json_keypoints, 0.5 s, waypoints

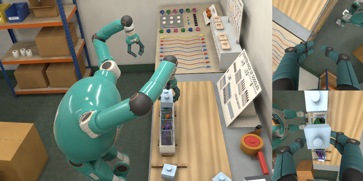R 417 -20 254, -11 9 -99, 99 1 -11, 57, tips 0 -36 145, 12 38 146, -12 38 147. L 228 422 269, 18 0 -98, -85 -50 -16, 16, tips 0 17 145, 12 -16 146, -12 -16 147. Base. Camera 464 -1205 1220, -13 79 -60, 99 9 -11
{"right": {"points": [430.0, -31.1, 373.1, 379.1, -20.4, 258.3, 455.5, -19.3, 250.3], "thumb": [0.0, -36.3, 144.9], "index": [11.5, 37.6, 146.3], "middle": [-11.5, 37.6, 146.5]}, "left": {"points": [206.1, 421.2, 386.7, 212.1, 412.6, 265.8, 243.1, 430.7, 271.5], "thumb": [0.0, 17.1, 145.0], "index": [11.5, -16.5, 146.2], "middle": [-11.5, -16.3, 146.5]}, "base": [0.0, 0.0, 0.000]}

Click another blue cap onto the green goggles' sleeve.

{"right": {"points": [433.0, -10.6, 344.2, 386.9, -0.6, 229.6, 448.3, 0.4, 221.7], "thumb": [0.0, -3.7, 134.1], "index": [11.5, 9.8, 139.4], "middle": [-11.5, 9.7, 139.6]}, "left": {"points": [206.2, 421.4, 386.6, 212.3, 412.9, 265.7, 243.0, 430.8, 271.3], "thumb": [0.0, 17.2, 145.0], "index": [11.5, -15.8, 146.2], "middle": [-11.5, -16.0, 146.5]}, "base": [0.0, 0.1, 0.000]}
